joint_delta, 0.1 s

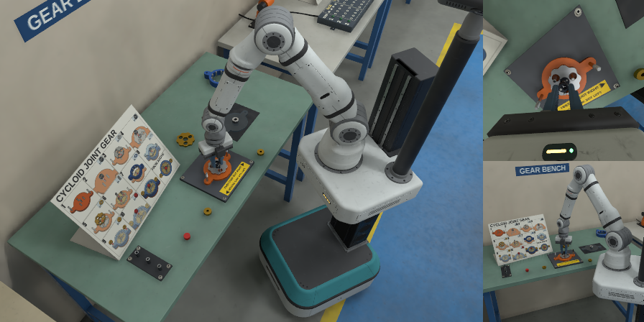R joints 29 33 125 0 22 57, 432 -203 62, 0 0 -100, -100 -7 0, 19. Torso joints 580. Base. Camera 728 656 1199, -26 -57 -78, -91 42 0

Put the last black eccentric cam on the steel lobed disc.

R500504500500496501481 B500500500
